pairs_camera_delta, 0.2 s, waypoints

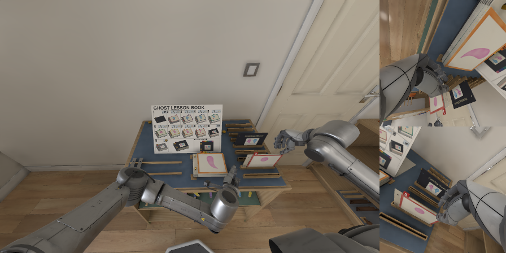R 438 109 613, 0 75 66, -2 -66 75, 18, tips 16 33 134, 25 68 135, 6 68 135, -12 69 131. L 221 214 634, 48 -64 60, -16 -74 -65, 8, tips 16 -38 134, 25 -63 136, 7 -62 135, -11 -47 60. Base. Head -12 41. Camera 1466, 0 -75 -66

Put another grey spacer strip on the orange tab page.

R: position x=+0 y=+0 z=+0 grip=-1 thumb thumb_x=+0 thumb_y=+0 thumb_z=+0 index index_x=+0 index_y=+0 index_z=+0 middle middle_x=+0 middle_y=+0 middle_z=+0 ring ring_x=+0 ring_y=+0 ring_z=+0 | L: position x=+3 y=+2 z=-3 rotation rx=+0.5 ry=+0.0 rz=+0.0 grip=+1 thumb thumb_x=+0 thumb_y=+0 thumb_z=+0 index index_x=+0 index_y=-1 index_z=+0 middle middle_x=+0 middle_y=-1 middle_z=+0 ring ring_x=+0 ring_y=+2 ring_z=+4 | base forward=+1 left=-1 turn_left=+0.0
